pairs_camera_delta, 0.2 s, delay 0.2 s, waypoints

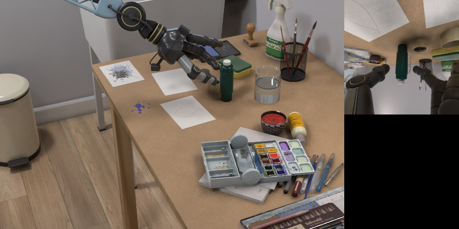R 114 -124 1646, 82 54 18, 17 -54 83, 61, tips 0 -44 176, 30 124 158, 0 40 178, -30 121 160. Camera 879, -3 -84 -54

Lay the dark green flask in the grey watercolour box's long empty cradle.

position x=+31 y=+18 z=+7 rotation rx=+0.3 ry=+4.4 rz=+2.3 grip=+2 thumb thumb_x=+0 thumb_y=+0 thumb_z=+0 index index_x=+0 index_y=+2 index_z=-1 middle middle_x=+0 middle_y=+2 middle_z=+0 ring ring_x=+0 ring_y=+4 ring_z=-3
